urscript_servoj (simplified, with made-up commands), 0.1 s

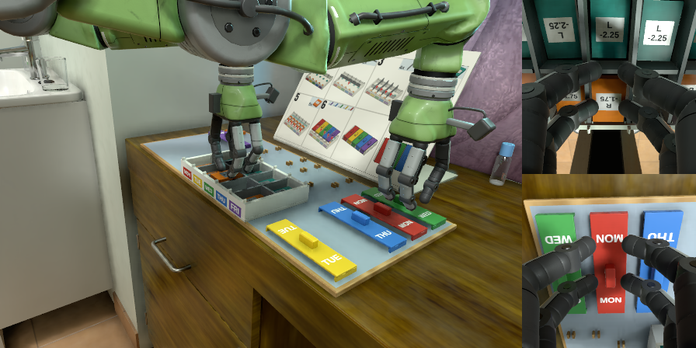R joints 9 9 58 31 139 121 -50, 577 -274 69, 0 0 -100, -100 0 0, 20, tips 18 -18 147, 18 18 147, -18 18 146, -18 -18 146. L joints -31 -23 86 32 39 -117 158, 432 -12 56, 0 0 -100, -3 -100 0, 12, tips 18 14 147, 18 -14 146, -18 -17 147, -18 17 148. Torso joints 691. Base. Camera 81 -541 309, 57 73 -39, 80 -60 4
right: servoj([0.1517, 0.1510, 1.0087, 0.5449, 2.4205, 2.1066, -0.8724])
right: rq_move(214)
right: set_thumb([0.018, -0.018, 0.147])
right: set_index([0.018, 0.018, 0.147])
right: set_middle([-0.018, 0.018, 0.146])
right: set_ring([-0.018, -0.018, 0.146])
left: servoj([-0.5350, -0.4015, 1.4945, 0.5672, 0.6850, -2.0352, 2.7597])
left: rq_move(231)
left: set_thumb([0.018, 0.014, 0.147])
left: set_index([0.018, -0.014, 0.146])
left: set_middle([-0.018, -0.017, 0.147])
left: set_ring([-0.018, 0.017, 0.148])
set_torso([0.691])
set_base([0.000, 0.000, 0.0000])

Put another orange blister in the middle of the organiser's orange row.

right: set_thumb([0.018, -0.017, 0.146])
right: set_index([0.018, 0.019, 0.147])
left: rq_move(230)
left: set_thumb([0.018, 0.015, 0.146])
left: set_index([0.018, -0.015, 0.146])
left: set_middle([-0.018, 0.005, 0.137])
left: set_ring([-0.018, -0.006, 0.137])
set_base([0.000, 0.000, -0.0001])
